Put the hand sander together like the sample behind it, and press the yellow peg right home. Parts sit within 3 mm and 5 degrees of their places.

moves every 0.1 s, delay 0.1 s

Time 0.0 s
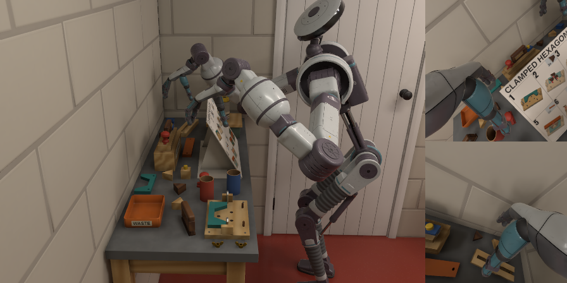C523 R459648750500600500404500529119t521487652i530630654m506630655e552669794 L497637624500600500596500471119t521514652i530370654m506370654e591646551

hold
R500496500 L500497500
R500489500e501494491 L500490500e498497502
R500479500500500501500e503487486 L501482500500500501500e497491503
R500472499e504480486 L501474500e497484503
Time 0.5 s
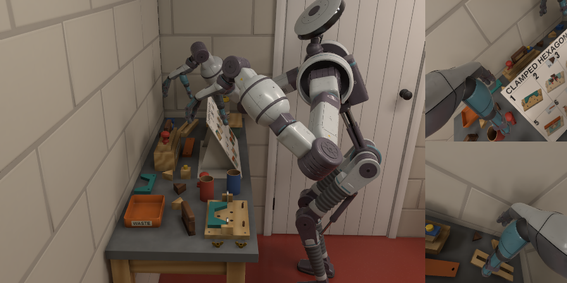C523 R458644750500600500404500529119t521487652i530630654m506630655e552668793 L497634624500600500596500471119t521514652i530370654m506370654e590645552

R501470500501500501500e503477486 L501471500500500501500e497479502
R501470500e504475488 L500471500e498477501
R501476499e506476491 L500477500e501478501
R500477500e507475493 L500478500e502479501
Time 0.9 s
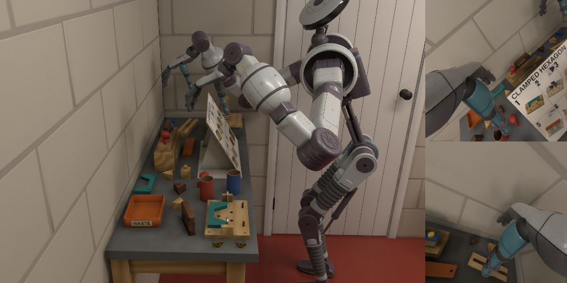C523 R459631749498600500404498529119t521487652i530630654m506630655e553658787 L497622624498600500596502471119t521514652i530370654m506370654e589637552

R500476500e508475492 L501477500e502478500
R500479500e509476492 L501478500e503478500
R501481500e511477492 L501480500e504478500
R500482500e512477491 L500482500e505478500
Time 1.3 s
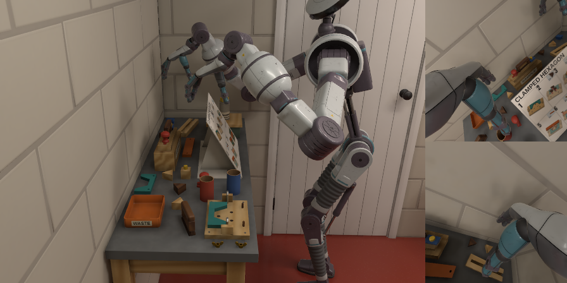C523 R459621749499600501404499529119t521487652i530630654m506630655e556647783 L497612624498600500596502471119t521514652i530370654m506370654e589627553

R500487500e514479490 L499485500e506478499
R500498500500500499500e517485489 L499493500500500499500e506482500
R499507500499500499500e512496490 L498502500
R498508500e505502494 L498504500500500499500
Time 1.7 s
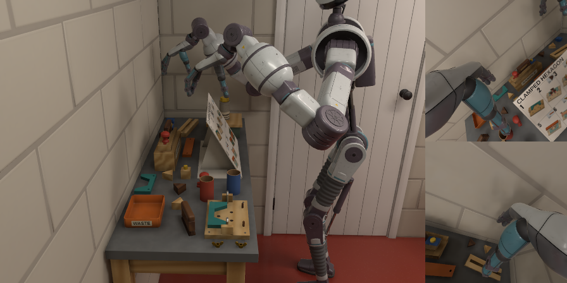C523 R459617749499600500404499529119t521487652i530630654m506630655e562638779 L497607624499600500596501471119t521514652i530370654m506370654e591617552

R499508500500500499500e500505498 L499504501
R499495500
hold
hold
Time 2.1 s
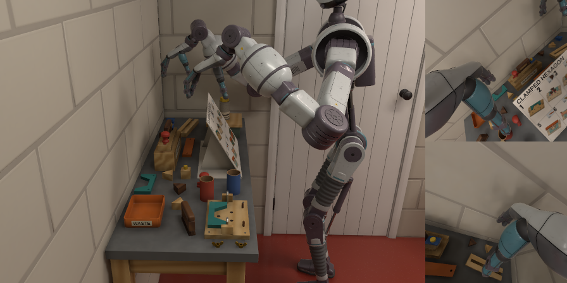C523 R458619750500600500404500529119t521487652i530630654m506630655e563638777 L496608624500600500596500471119t521514652i530370654m506370654e592617552

B500502501
B499505504
B498510506
B498514509
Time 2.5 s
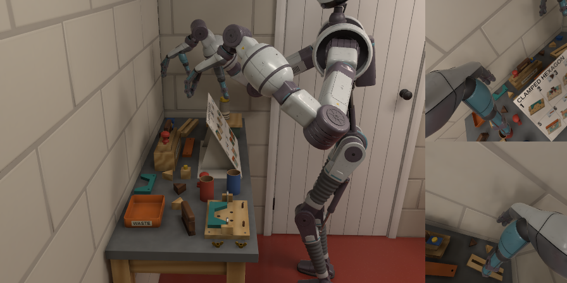C523 R458619747500600499404500529119t521487652i530630654m506630655e563638776 L497608622500600500596500471119t521514652i530370654m506370654e592617551

B498518512
B497522515
B496526516
B495529518
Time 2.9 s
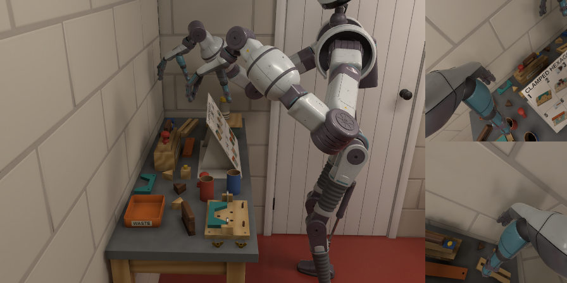C523 R456619734500600500403500526119t521487652i530630654m506630655e559638765 L499608610500600500597500474119t521514652i530370654m506370654e596617542

B495531520
B495533522
B494535523
B494537524
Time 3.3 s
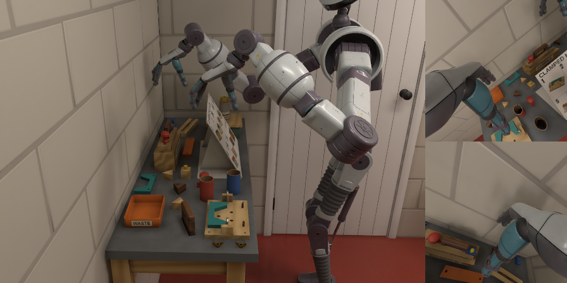C523 R453619705500600500402500519119t521487652i530630654m506630655e554638747 L504608585500600500598500481119t521514652i530370654m506370654e605617526

B494538525
B494538525
B493538525
B493538525
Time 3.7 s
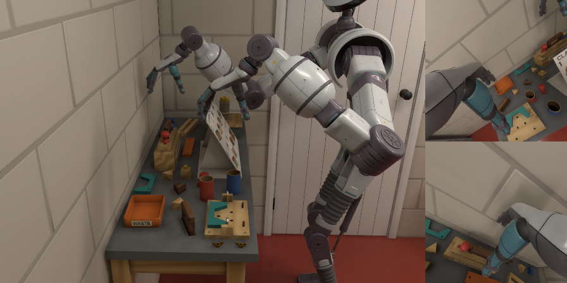C523 R451619674500600500401500512119t521487652i530630654m506630655e550638723 L511608557500600500599500488119t521514652i530370654m506370654e616617506

B494537524
B495536523
B495534522
B495532521
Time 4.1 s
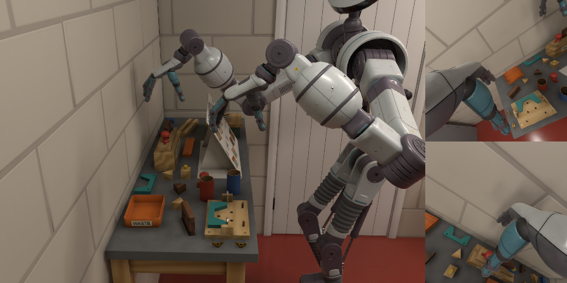C523 R452619643500600500400500505119t521487652i530630654m506630655e547638699 L520608532500600500600500495119t521514652i530370654m506370654e629617488

B495529519
B496526517
B496522514
B497518512
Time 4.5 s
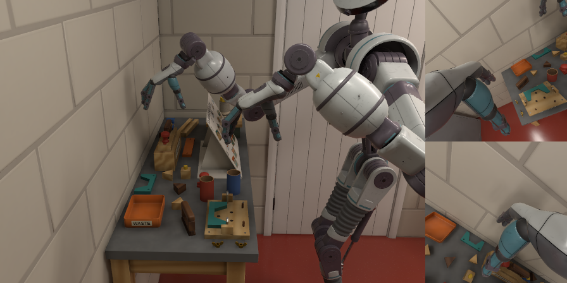C523 R455619620500600500400500499119t521487652i530630654m506630655e546638680 L529608512500600500600500501119t521514652i530370654m506370654e640617474

B498515510
B499511507
B499507504
hold
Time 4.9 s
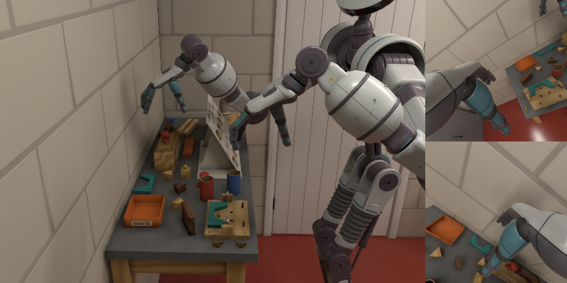C523 R456619609500600500400500496119t521487652i530630654m506630655e546638670 L533608503500600500600500503119t521514652i530370654m506370654e646617467

hold
hold
hold
hold
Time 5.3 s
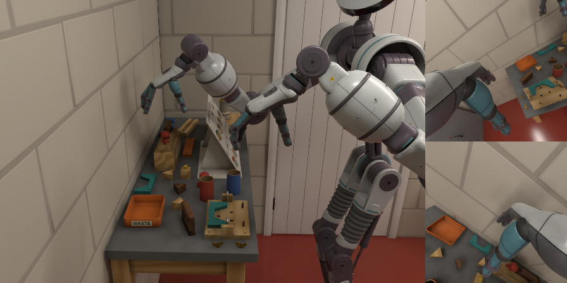C523 R456619609500600500400500496119t521487652i530630654m506630655e546638670 L533608503500600500600500504119t521514652i530370654m506370654e646617467

hold
hold
hold
R500500501
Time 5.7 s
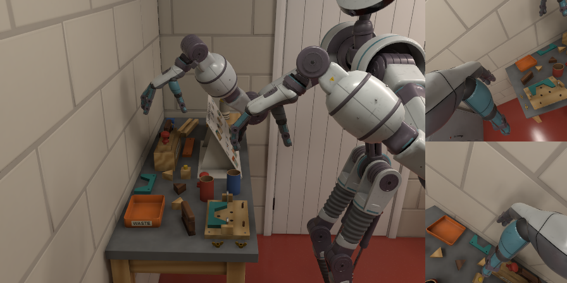C523 R456619609500600500400500496119t521487652i530630654m506630655e546638670 L533608503500600500600500504119t521514652i530370654m506370654e646617467

hold
hold
Re494493514
Re488487527
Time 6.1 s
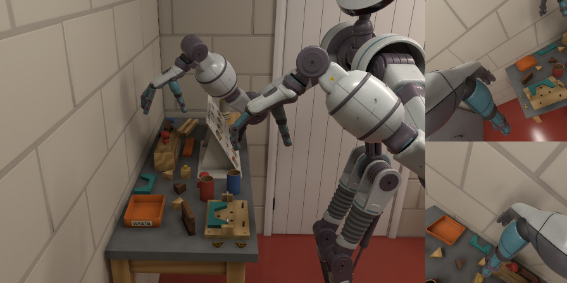C523 R456619609500600500400500496119t521487652i530630654m506630655e546638670 L533608503500600500600500504119t521514652i530370654m506370654e646617467

Re487482532
Re488482531
Re488479530
R500500500e489479529
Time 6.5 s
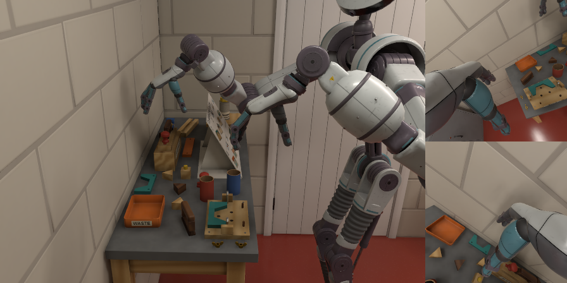C523 R456619609500600501400500496119t521487652i530630654m506630655e541632682 L533608503500600500600500504119t521514652i530370654m506370654e647617467

Re492484521
hold
hold
hold
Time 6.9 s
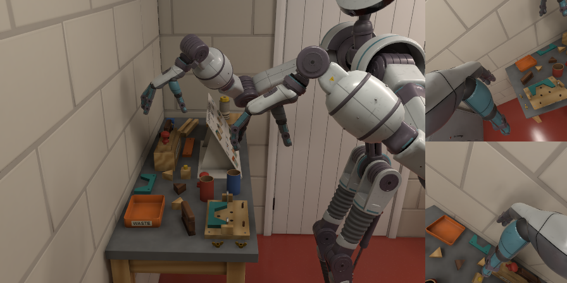C523 R456619609500600500400500496119t521487652i530630654m506630655e538625690 L533608503500600500600500504119t521514652i530370654m506370654e646617467

R501501511499501500500t500502501i500498501m500498500e500497516
R503504525498501500500t500505501i500495501m500494500e501497533
R503507543497502500500t500508501i500492501m500491500e507505544
R504511555497503499500t500509501i500491500m500490500e513515547
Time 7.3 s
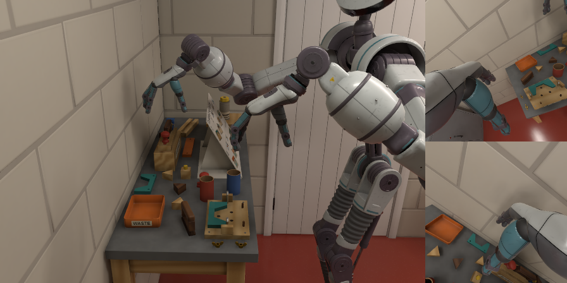C523 R457620615500600499400500497114t522490653i530625655m506626654e538625697 L533608503500600500600500504119t521514652i530370654m506370654e646617467

R505512561496503499500t500510500i500491500m500490500
R506512561496503499500t500510500i500490500m500490500
R506510562496503500500t500510500i500490500m500490500
R505510563496503500500t500510500i500490500m500489500
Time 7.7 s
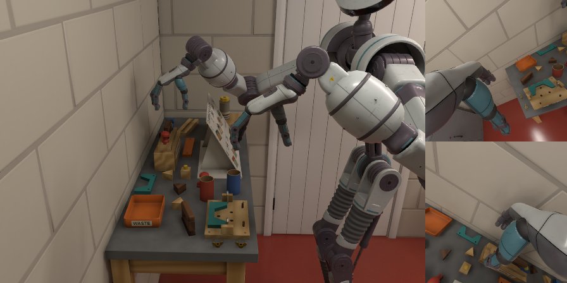C523 R460624641499600493400500502088t522503653i530612655m506613654e546632717 L533608503500600500600500504119t521514652i530370654m506370654e646617467

R505512565497503499500t500503500i500499500m500499500e528511548
R505514566497504499500t500512500i500493500m500496500e530509548
R504514565496504499500t499500500i500498500
R503516562496503499500t500502500i500496500m500495500
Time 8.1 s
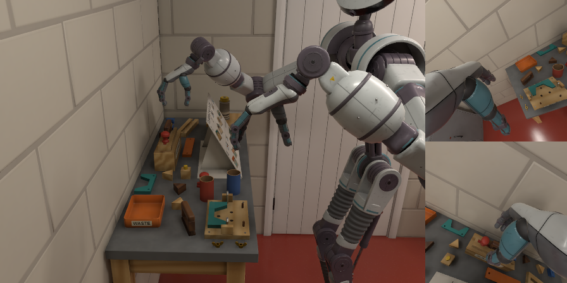C523 R462630669499599487400500507070t522514654i530604655m506606654e558637737 L533608503500600500600500504119t521514652i530370654m506370654e647617467

R502516561497503500500t500507500i500495500
R502519560497503500500t501519498i500488499m500495499
R504523559496503500500t500499500i500501500m500499500e536513529
R505524559496504501500m500501500e537513526
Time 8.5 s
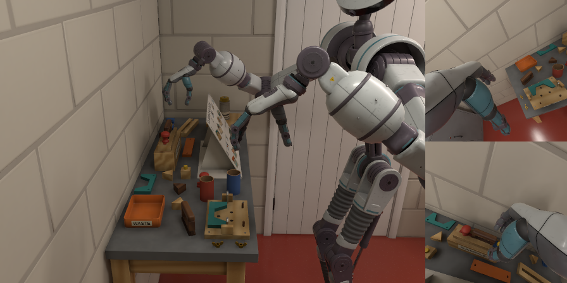C523 R464637694498598482401500511052t522525653i530595654m506600654e573641754 L533608503500600500600500504119t521514652i530370654m506370654e647617467

R504526558497504501500
R504526556497503500500
R504530555497503500500
R504531555497503501500
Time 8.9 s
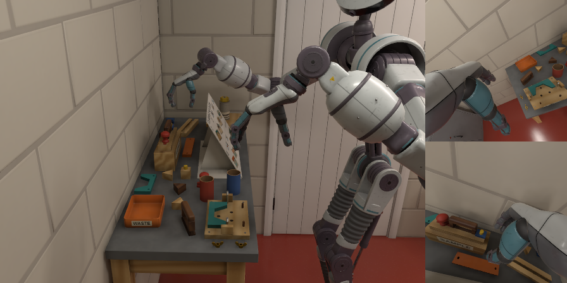C523 R466647716497597477401500515067t521514654i530602655m506602654e589645764 L533608503500600500600500504119t521514652i530370654m506370654e647617467

R504532555497503501500
R503532556497503501500
R503534555497503500500
R504535555497503500500
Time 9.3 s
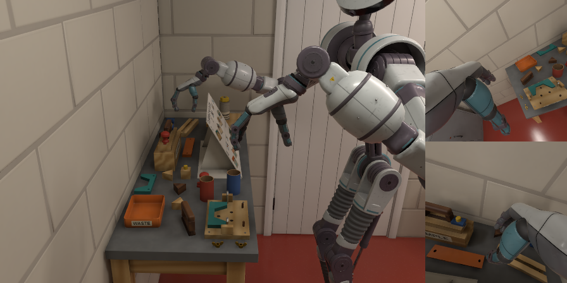C523 R468662742494596472402500520068t521514654i530602655m506602654e602647772 L533608503500600500600500504119t521514652i530370654m506370654e647617467

R505534555497503501500
R506531556497503501500
R506529555497504501500
R505528552497504501500
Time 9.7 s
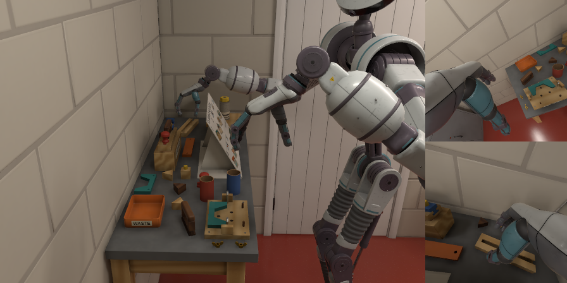C523 R470674763493594468403501523068t521514654i530602655m506602654e612647776 L533608503500600500600500504119t521514652i530370654m506370654e646617467

R503526545498503501500
R502522537499502501500
R501515525
R500508514500501500500
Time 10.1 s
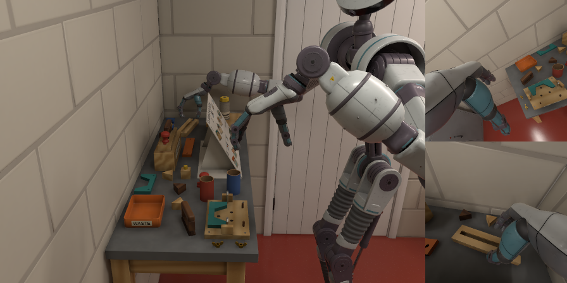C523 R472686784490593464404500527068t521514654i530602655m506602654e614647777 L533608503500600500600500504119t521514652i530370654m506370654e647617467

R500503505500501500500
hold
hold
R500500500
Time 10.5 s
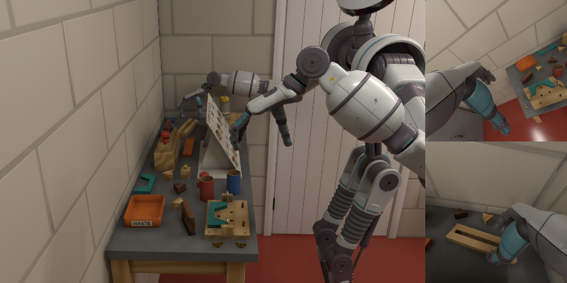C523 R472687786490593464404500528068t521514654i530602655m506602654e614647777 L533608503500600500600500504119t521514652i530370654m506370654e646617467

R500501501
R499507501
R498514501
R498520500
R499520499
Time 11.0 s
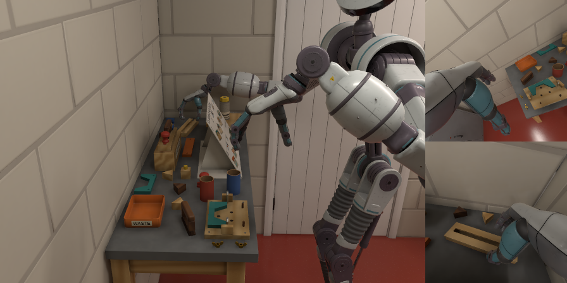C523 R472691787490593464404500528068t521514654i530602655m506602654e614648776 L533608503500600500600500504119t521514652i530370654m506370654e647617467

R500518500
R500514500
R500508500
hold
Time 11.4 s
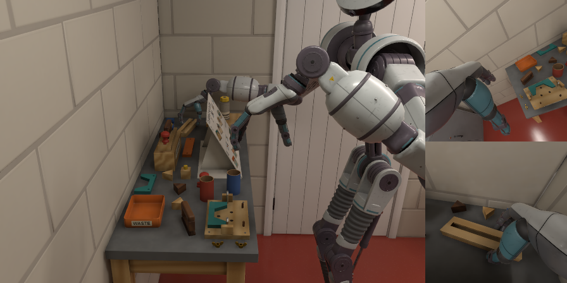C523 R471698787490593464404500528067t521514654i530602655m506602654e613651774 L533608503500600500600500504119t521514652i530370654m506370654e646617467

hold
hold
Rt500503500i500499500m499499501 Lt500499500i500501500m500502500
Rt500506500i500496500m499496501 Lt500495501i500505501m500505500
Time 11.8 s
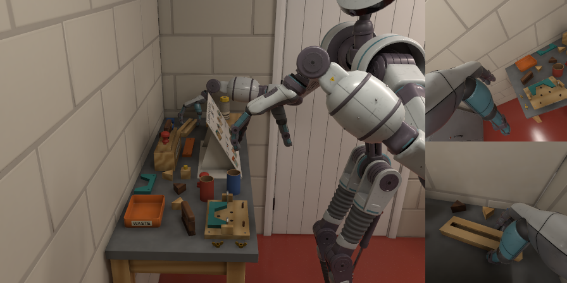C523 R471698787489593465404499528067t521514654i530602655m506602654e613651774 L533608503500600500600500504119t521514652i530371654m506370654e647617467

Lt500492501i500508501m500508500
Rt500504500i500495500m500495501 Lt500490501i500509501m500510500
Rt500499500i500495500m500495500 Lt500490500i500510500m500511500
Ri500494500m500495500 Lt500490500i500510500m500511500
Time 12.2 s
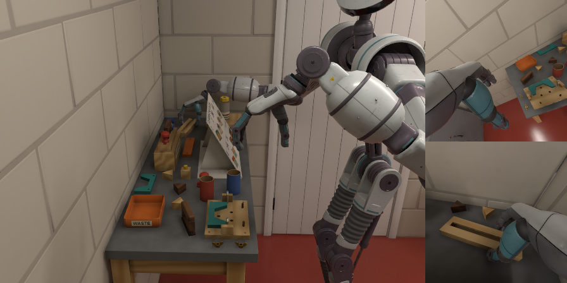C523 R471698787489593465404499528059t521519654i530597655m506600655e613651774 L533608503500600500600500504102t522503653i530381655m506380654e647617467

Ri500498500m499495500 Lt500490500i500510500m500510500
Rm499495500 Lt500490500i500510500m500510500
Ri500501500 Lt500495500i500503500m500505500
Rm500495500 Lt500496500i500503500m500505500
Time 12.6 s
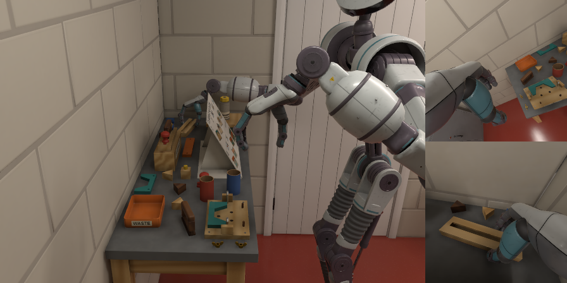C523 R471698787489593465404499528058t521517654i530595655m506597654e613651774 L533608503500600500600500504076t522491653i530394655m506394654e647617467

Rm500495500 Lt500496500i500503500
Rm500495500 Lt500494500i500504500
Rm500499500 Lt499500500i500500499
Rt501512499i500492499m500497500 Lt500498500i500502500m500501500
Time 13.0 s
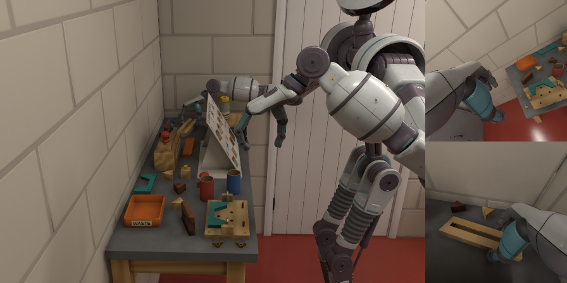C523 R471698787489593465404499528057t521517654i530595655m506595654e613651774 L533608503500600500600500504068t522486653i530397655m506397654e646617467

Rt502524496i500484497m500493499 Lt500501500i500501500
Rt502533492i500479495m500489497 Li500501500
Rt502531493
Rt503531493i499477495m500487497
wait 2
R501501499
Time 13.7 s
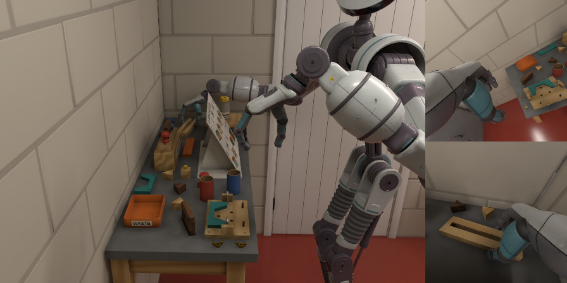C523 R471698787489593465404499528052t521521653i529593655m507594654e613651774 L533608503500600500600500504068t521486653i530398654m506398655e646617467

R501490500
R500476500
R498458500
R498449499
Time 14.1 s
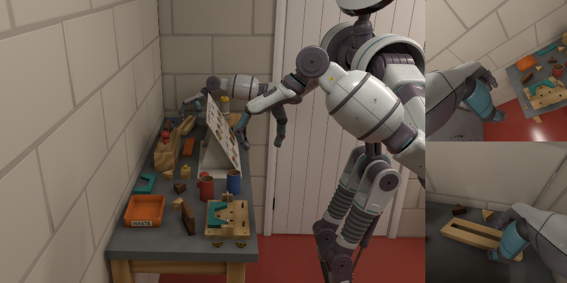C523 R471692787489593464404500528052t521521653i529593655m506593654e614650775 L533608503500600500600500504068t521486653i530398654m506398655e646617467

R500445500
R501446500
R501445501
R502445500
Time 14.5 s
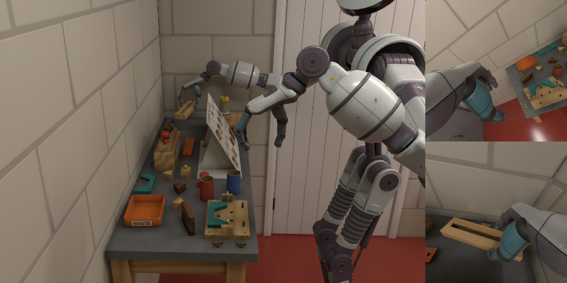C523 R471668787489593465404500528052t521521653i529593655m506593654e613642780 L533608503500600500600500504068t521486653i530398654m506398655e646617467

R501444498
R501445494
R501447487499499500500
R502450481
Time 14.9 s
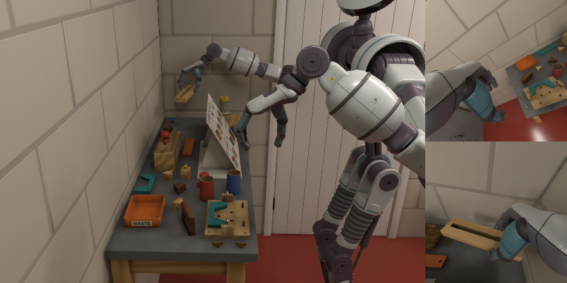C523 R472645785490593465404500528052t521521653i529593655m506593654e610633785 L533608503500600500600500504068t521486653i530398654m506398655e646617466

R502456471
R503463461499499500500t502532492m500489498
R505473452
R507482448499499500500
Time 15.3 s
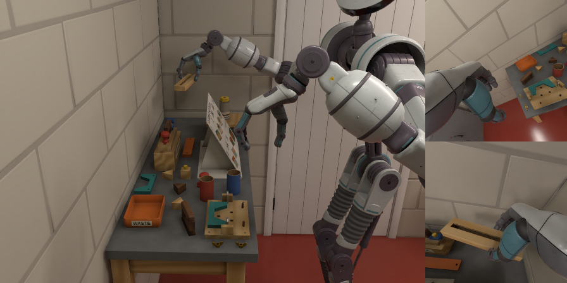C523 R473627771490593464404500527052t521521653i529593655m506593654e607628786 L533608503500600500600500504068t521486653i530398654m506398655e646617466

R509490446499498500500
R510496445
R510499445
R510500446499498500500
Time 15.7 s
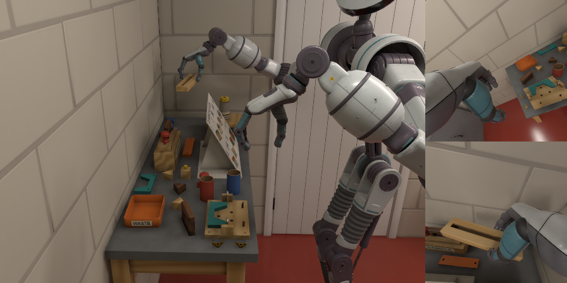C523 R476624747490593464403500526052t521521653i529593655m506593654e604631784 L533608503500600500600500504068t521486653i530398654m506398654e646617466

R509499446
R508500445
R507501444499499500500
R506501444499498500500
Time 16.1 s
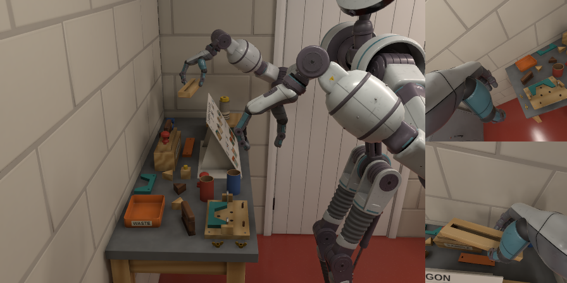C523 R479624727490593464403500525052t521521653i529593655m506593654e600635779 L533608503500600500600500504068t521486653i530398654m506398655e646617466

R506500445498498499500
R506499446
R507500445499498500500
R507500443
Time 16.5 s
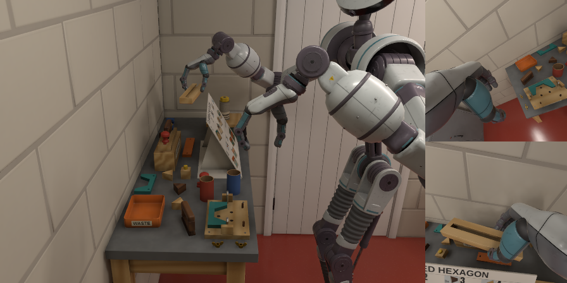C523 R481624703491592462403500523052t521521653i529593655m506593654e591640771 L533608503500600500600500504068t521486653i530398654m506398654e646617466

R506500444499498500500
R506500446
R507499447499499500500
R507498447499499500500
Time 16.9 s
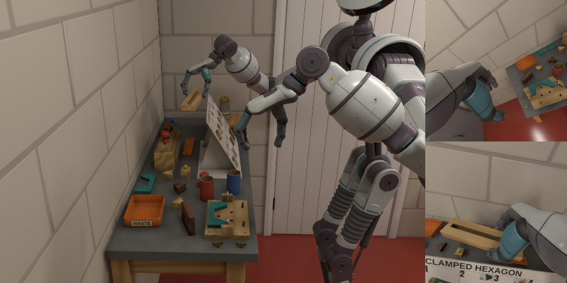C523 R484624676492592462402500520052t521521653i529593655m506593654e580644759 L533608503500600500600500504068t521486653i530398654m506398655e646617466

R508498446499498500500
R508499444
R508498443
R507498443500499500500
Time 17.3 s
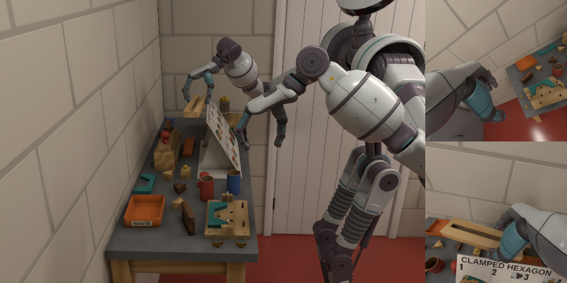C523 R487624653493592461402500519052t521521653i529593655m506593654e570647745 L533608503500600500600500504068t521486653i530398654m506398655e646617466

R506498444499498500500
R506498445e480499461 L499501501
R508498446 L495505508502501500500
R508497447500499501500 L490510516503501500500
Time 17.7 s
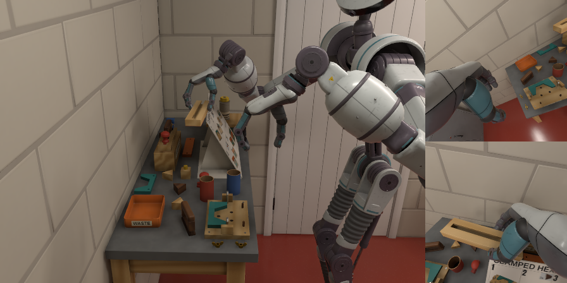C523 R489623628494592460402501517052t521521653i529593655m506593654e560647727 L533608504500600500600500504068t521486653i530398654m506398655e646617466

R507501446499498501500 L482518525504502501500
R507505445 L476524533506503501500
R507514447499499500500e493503462 L472527540508503501500e480503502
R506520450e493497475 L471527544508503501500e473514507
